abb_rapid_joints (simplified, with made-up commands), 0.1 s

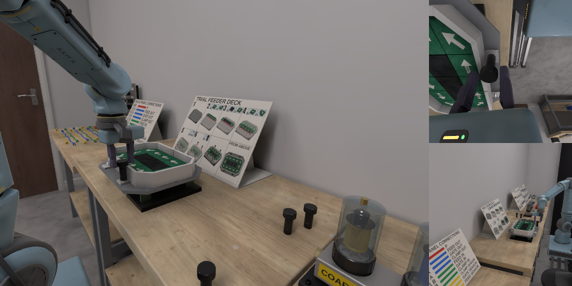R joints -30 -5 8 129 -17 67 -82, 285 181 120, -1 0 -100, -98 -20 1, 37. Torso joints 381. Base. Camera 124 -380 315, 64 73 -26, 75 -66 2
MoveAbsJ [-30.0,-5.4,8.2,129.1,-17.1,66.6,-82.3], v10, fine, tool0;
g_MoveTo 37.2;
Set_torso [381.0];
Set_base [0.0,0.0,0.0];

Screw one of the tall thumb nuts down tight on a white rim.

MoveAbsJ [-31.1,-5.6,5.8,129.3,-17.0,66.4,-106.5], v100, fine, tool0;
